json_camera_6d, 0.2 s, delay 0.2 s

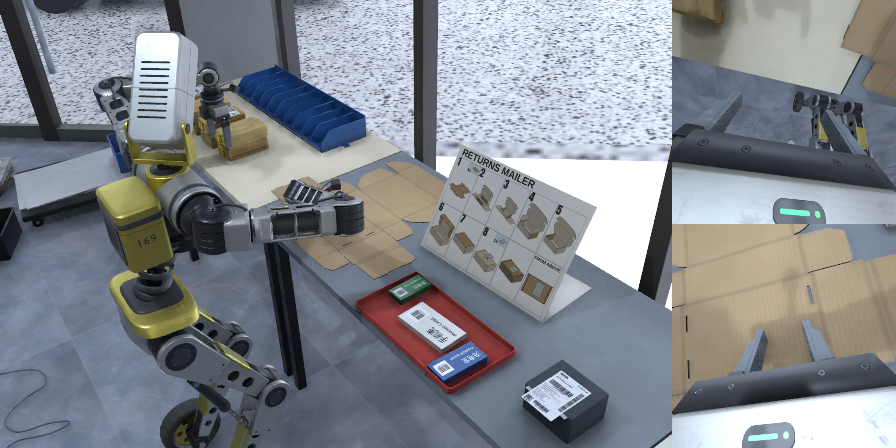R 19 3 1964, 59 40 70, 55 44 -71, 50. L -365 -275 2149, 7 82 57, 55 44 -71, 110. Base. Camera 1948, -7 -82 -57
{"right": {"position": [0.019, 0.003, 1.964], "rotation": [0.597, -0.801, -0.041, 0.545, 0.443, -0.712], "gripper": 0.050}, "left": {"position": [-0.365, -0.275, 2.149], "rotation": [0.835, -0.359, 0.418, 0.546, 0.442, -0.712], "gripper": 0.110}, "base": [0.000, 0.000, 0.000]}

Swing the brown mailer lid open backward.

{"right": {"position": [0.019, 0.017, 1.973], "rotation": [0.597, -0.801, -0.041, 0.545, 0.442, -0.712], "gripper": 0.050}, "left": {"position": [-0.365, -0.275, 2.149], "rotation": [0.835, -0.359, 0.418, 0.546, 0.442, -0.712], "gripper": 0.110}, "base": [0.000, 0.000, 0.000]}
